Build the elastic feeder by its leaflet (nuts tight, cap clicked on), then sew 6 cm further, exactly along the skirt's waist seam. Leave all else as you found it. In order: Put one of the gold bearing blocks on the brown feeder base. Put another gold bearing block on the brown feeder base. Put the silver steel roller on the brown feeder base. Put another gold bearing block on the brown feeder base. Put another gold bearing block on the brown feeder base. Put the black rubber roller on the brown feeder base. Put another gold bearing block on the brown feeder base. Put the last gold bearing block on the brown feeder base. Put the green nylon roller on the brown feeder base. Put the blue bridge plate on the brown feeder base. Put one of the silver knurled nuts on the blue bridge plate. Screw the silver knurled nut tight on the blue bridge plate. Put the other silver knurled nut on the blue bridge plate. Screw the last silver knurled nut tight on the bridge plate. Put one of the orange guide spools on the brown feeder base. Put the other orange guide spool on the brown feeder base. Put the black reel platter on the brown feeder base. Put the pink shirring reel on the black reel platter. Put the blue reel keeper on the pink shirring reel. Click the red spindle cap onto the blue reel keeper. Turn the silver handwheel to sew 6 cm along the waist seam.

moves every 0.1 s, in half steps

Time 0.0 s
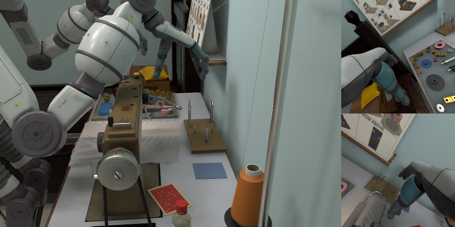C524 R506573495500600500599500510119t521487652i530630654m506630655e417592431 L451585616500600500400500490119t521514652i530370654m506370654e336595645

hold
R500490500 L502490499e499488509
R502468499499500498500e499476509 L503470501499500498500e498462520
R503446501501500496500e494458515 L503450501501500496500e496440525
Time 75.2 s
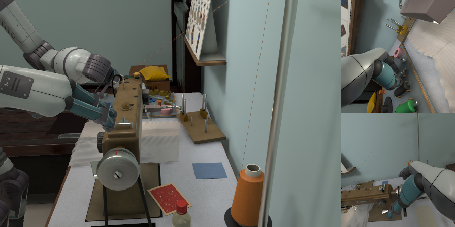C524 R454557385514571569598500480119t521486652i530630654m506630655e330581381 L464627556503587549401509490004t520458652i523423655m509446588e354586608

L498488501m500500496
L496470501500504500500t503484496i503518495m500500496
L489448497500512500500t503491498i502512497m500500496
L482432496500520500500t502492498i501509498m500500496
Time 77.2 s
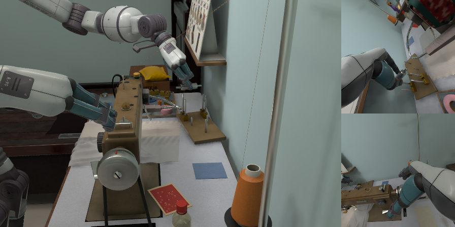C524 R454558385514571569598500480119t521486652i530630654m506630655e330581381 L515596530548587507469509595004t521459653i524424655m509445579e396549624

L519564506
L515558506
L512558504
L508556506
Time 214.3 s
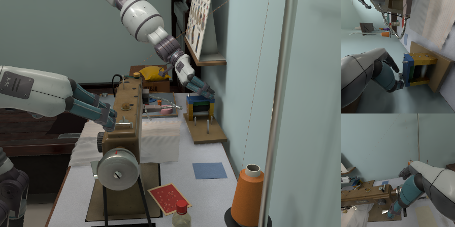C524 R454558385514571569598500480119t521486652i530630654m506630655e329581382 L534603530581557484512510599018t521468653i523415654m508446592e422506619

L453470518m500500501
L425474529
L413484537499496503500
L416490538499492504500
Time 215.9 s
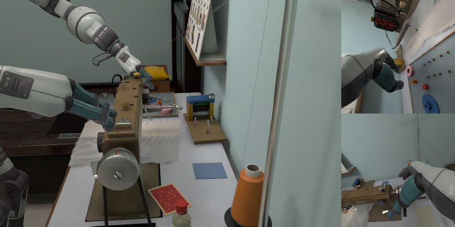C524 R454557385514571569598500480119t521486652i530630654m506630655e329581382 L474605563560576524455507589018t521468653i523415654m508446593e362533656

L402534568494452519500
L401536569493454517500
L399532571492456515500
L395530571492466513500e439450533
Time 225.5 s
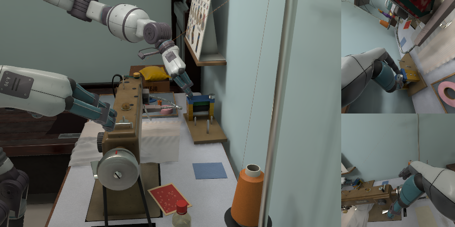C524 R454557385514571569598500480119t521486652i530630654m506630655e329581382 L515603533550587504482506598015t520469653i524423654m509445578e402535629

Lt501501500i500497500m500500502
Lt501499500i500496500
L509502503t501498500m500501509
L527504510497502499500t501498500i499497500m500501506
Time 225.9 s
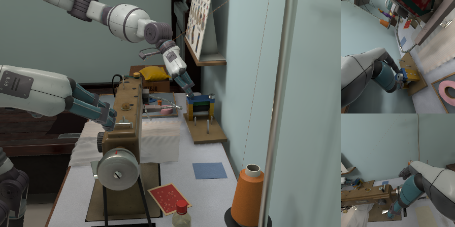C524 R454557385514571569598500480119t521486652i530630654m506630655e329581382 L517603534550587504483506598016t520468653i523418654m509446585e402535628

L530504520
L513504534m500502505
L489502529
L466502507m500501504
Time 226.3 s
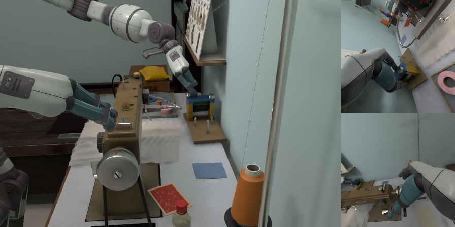C524 R454557385514571569598500480119t521486652i530630654m506630655e329581382 L518604539551586502483507598017t521468653i522414655m509448590e401535629

L453500492i500501500m500499502
L444502495
L456502483i501510499m500499502
L485500448i501510499m500499501
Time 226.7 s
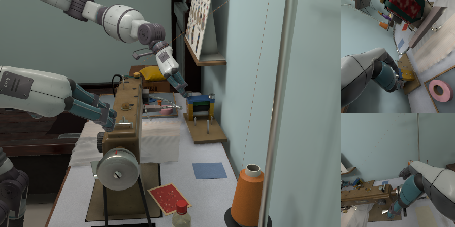C524 R454557385514571569598500480119t521486652i530630654m506630655e329581382 L509604535551586503483507598016t521468653i523417655m509447592e397536633

L516500440i501504499
L538502475i500499500e532498470
L550500505
L558500508
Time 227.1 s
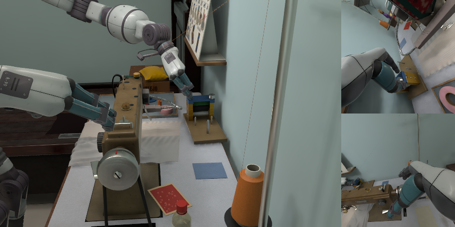C524 R454557385514571569598500480119t521486652i530630654m506630655e330581382 L516603531550587503482506598023t527475654i523417655m509446592e402536627

L549506520t491492499
L521504550t494489498
L487502555t498495499
L458500525t501500500
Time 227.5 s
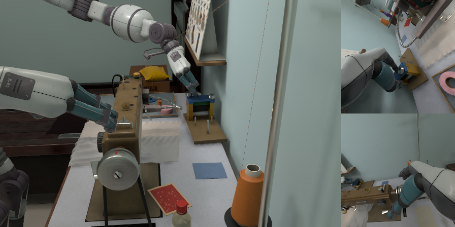C524 R454558384514571569598500480119t521486652i530630654m506630655e330581382 L519604539550586502483507598015t519466653i523415655m509446593e402535629

L445500499
L442500498
L456500483i501510498
L485500448i501510498e513506483
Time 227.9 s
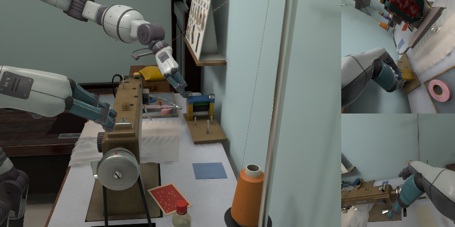C524 R454557385514571569598500480119t521486652i530630654m506630655e329581382 L509604535551586503483507598015t521467653i523417654m509446592e396536634

L514500441i501504499
L539500477i500499500
L550502505i500498501
L557502506t496499500
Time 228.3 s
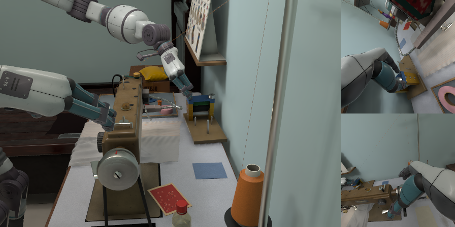C524 R454557385514571569598500480119t521486652i530630654m506630655e330581382 L516604531550587503482506598023t527474654i523417655m509446592e402536628

L549504520t492495499
L519502551t494490499
L485500556t498495499
L458498525t501499500
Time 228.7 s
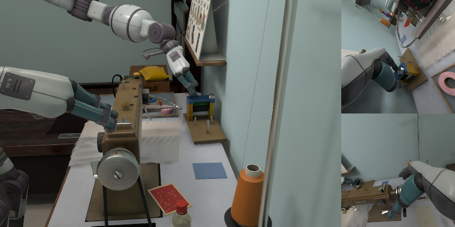C524 R454558384514571569598500480119t521486652i530630654m506630655e330581382 L518604539550586502483507598016t520466653i522413655m509446593e401535629

L449500498t502501500
L444502495i501507499e474492530
L458500482i501511498
L489496449i501510498
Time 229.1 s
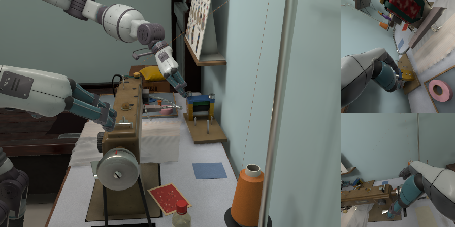C524 R454557385514571569598500480119t521486652i530630654m506630655e329581382 L509604535551586503483507598015t521467653i523418654m509446592e397534634

L517498442i500503499
L541500478i500499500
L550500505i500498501
L555500507t495498500i500498501
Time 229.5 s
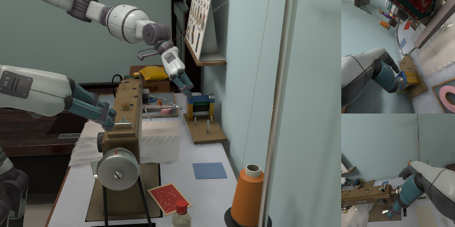C524 R454557385514571569598500480119t521486652i530630654m506630655e330581382 L516603531550587503483506598023t527475654i523417655m509446592e402536627

L546504518t492493499
L520504548t494490499
L484506554t498495499
L457500523t501500500
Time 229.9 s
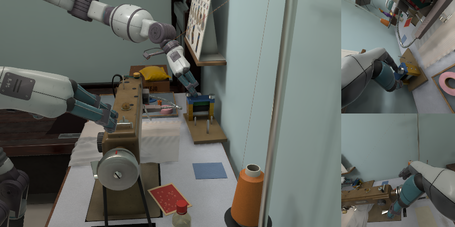C524 R454558384514571569598500480119t521486652i530630654m506630655e330581382 L518604539550586502483507598015t520465653i523414655m509446593e402535629

L445502499e476494529
L442502498i501506499
L458500482i501510498
L487500449i501510498
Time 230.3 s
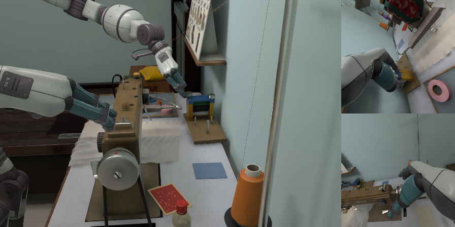C524 R454557385514571569598500480119t521486652i530630654m506630655e329581382 L509604535551586503483507598015t521467653i523417655m509446592e397535634

L517500442i500503499
L538500475i500499500
L551500502
L557500506i500498501
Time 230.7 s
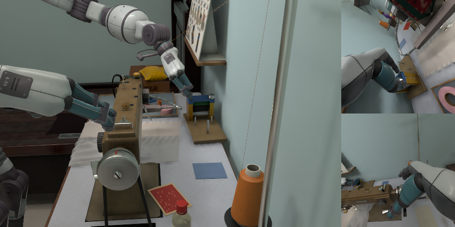C524 R454557385514571569598500480119t521486652i530630654m506630655e330581382 L516604531550587503482506598022t528475654i523418654m509446592e402536627

L547504510t491494499
L520504521t493490498
L496502527t497493499
L491498518t501499500
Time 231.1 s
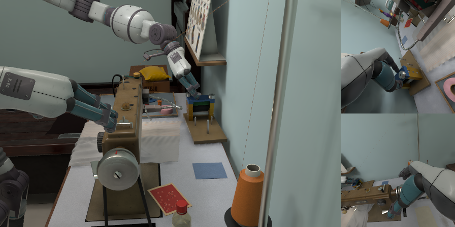C524 R454558384514571569598500480119t521486652i530630654m506630655e329581382 L520604534550586502483507598015t519465653i523415655m509446593e404536626

Lt502501500i500503499
hold
Lt501501500
hold
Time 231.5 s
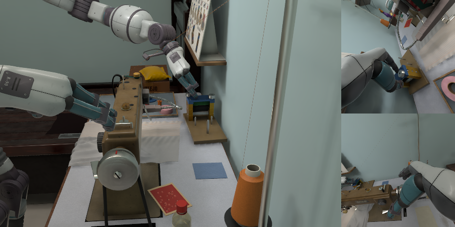C524 R454558385514571569598500480119t521486652i530630654m506630655e329581382 L520604535550586502483507598015t521467653i523417655m509446592e403536627

L500500500
hold
hold
hold
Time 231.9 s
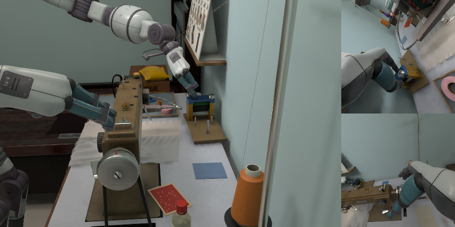C524 R454557385514571569598500480119t521486652i530630654m506630655e329581382 L519604535550586502483507598015t521467653i523417655m509446592e403536627

hold
L502498518
L499498534
L482498521e486490521
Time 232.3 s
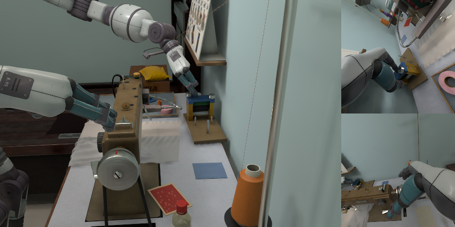C524 R454557385514571569598500480119t521486652i530630654m506630655e329581382 L519604539550586503483507598016t521467653i523416655m509446592e402535629

L460500494e484492520
L446502490
L445502493i501508499
L466500467i501511499
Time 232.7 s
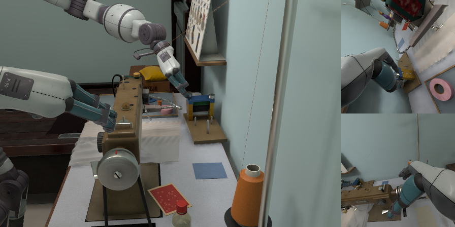C524 R454558384514571569598500480119t521486652i530630654m506630655e329581382 L510604537551586503483507598016t521467653i523415655m509446592e397534633

L496498438i501509499
L527502453i500501500
L547506491i500498500
L552502506
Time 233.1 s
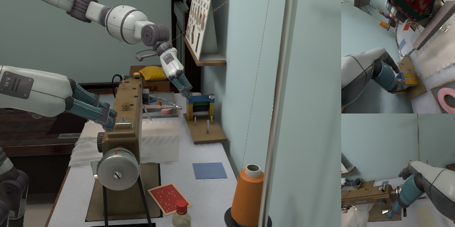C524 R454557385514571569598500480119t521486652i530630654m506630655e329581382 L515604530550587503483506598021t529473654i523418655m509446592e402536628

L555502507t492497500i500498500
L536504532t491491499
L504502558t495490499e483486531
L470500544t499497499
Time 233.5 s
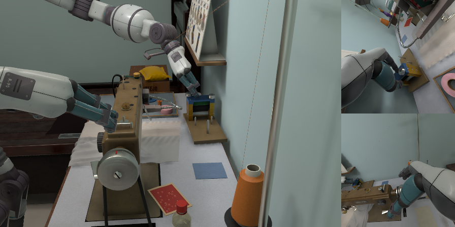C524 R455558384514571569598500480119t521486652i530630654m506630655e329581382 L520604538550586503483507598014t519466653i523416655m509446593e403534628

L450500508t502500500
L443502494t502502500
L448502494i501508499
L470502468i501510499
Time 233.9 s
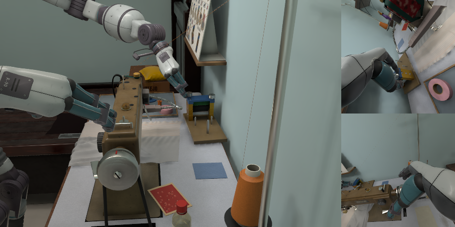C524 R454557385514571569598500480119t521486652i530630654m506630655e329581382 L509604537551586503483507598016t521467653i523416655m509446592e397534634

L499500439
L528498457i499500500
L548498493i500498500
L552498506
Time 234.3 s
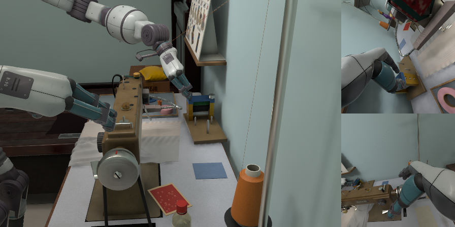C524 R454557385514571569598500480119t521486652i530630654m506630655e330581382 L514604531550587503483506598021t527473654i523417655m509446592e402536628

L556504509t494496500i500499500e529492473
L537504534t493491499
L502502558t496491499
L470502544t500498500
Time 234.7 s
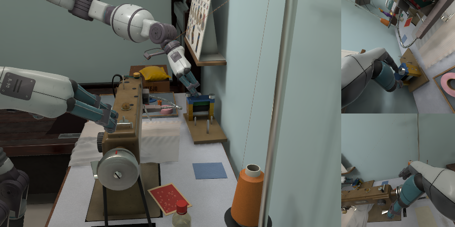C524 R455558384514571569598500480119t521486652i530630654m506630655e329581382 L520604539550586503483507598015t519466653i523416655m509446593e403534628

L453502509
L448502494t502502500
L449500494i501509499
L472500467i501511499
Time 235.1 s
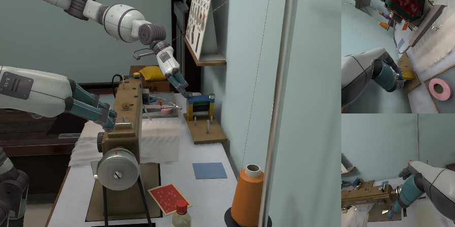C524 R454558385514571569598500480119t521486652i530630654m506630655e329581382 L509604537551586503483507598016t521467653i523416655m509446593e397534634

L501500439i501507499
L529500455i500501500
L547498491i500498500e532492475
L552498506
